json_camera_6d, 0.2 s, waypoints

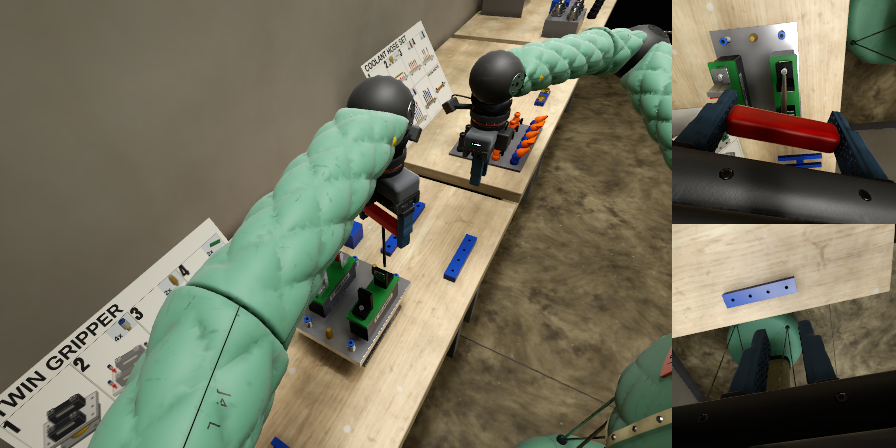R 300 -104 807, 11 72 69, 55 -62 56, 28. L 79 2 643, 10 71 69, 61 50 -61, 83. Base. Camera 738, -11 -71 -70
{"right": {"position": [0.300, -0.104, 0.807], "rotation": [-0.825, -0.319, 0.467, 0.554, -0.617, 0.558], "gripper": 0.028}, "left": {"position": [0.079, 0.002, 0.643], "rotation": [0.786, -0.486, 0.383, 0.610, 0.505, -0.611], "gripper": 0.083}, "base": [0.000, 0.000, 0.000]}

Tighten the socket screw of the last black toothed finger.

{"right": {"position": [0.300, -0.104, 0.806], "rotation": [-0.825, -0.319, 0.466, 0.554, -0.616, 0.559], "gripper": 0.028}, "left": {"position": [0.080, 0.001, 0.641], "rotation": [0.399, -0.670, 0.626, 0.911, 0.215, -0.351], "gripper": 0.060}, "base": [0.000, 0.000, 0.000]}
